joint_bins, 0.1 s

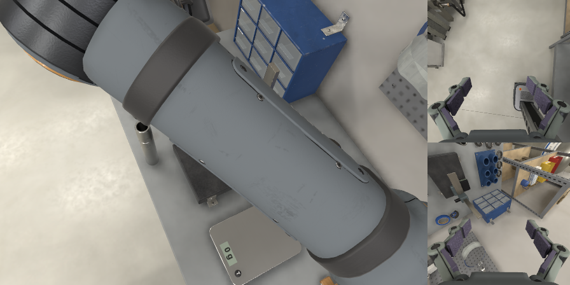R joints 35 107 121 78 -90 -56, 444 -470 586, 58 -45 -67, 76 0 66, 106. L joints 19 121 130 104 -71 -139, 424 345 467, 41 15 -90, 8 -99 -13, 106. Torso joints 879. Camera 171 -359 839, 39 -26 -88, -44 -89 6

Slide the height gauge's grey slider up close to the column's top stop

119 105 121 100 119 147 255 129 128 128 128 127 128 255 128
